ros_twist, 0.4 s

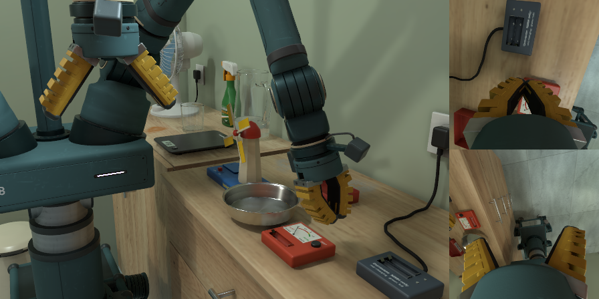R 545 35 1091, 0 0 -100, 0 -100 0, 87. L 555 360 899, 25 21 -95, 3 -98 -21, 0. Camera 1038 -63 1196, -86 42 -29, 44 90 0

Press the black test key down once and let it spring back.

right_twist: {linear: {x: 0.000, y: 0.000, z: 0.000}, angular: {x: 0.00, y: 0.00, z: 0.00}}
right_gripper: {position: 0.087}
left_twist: {linear: {x: 0.001, y: -0.001, z: -0.028}, angular: {x: 0.03, y: -0.01, z: 0.00}}
left_gripper: {position: 0.000}
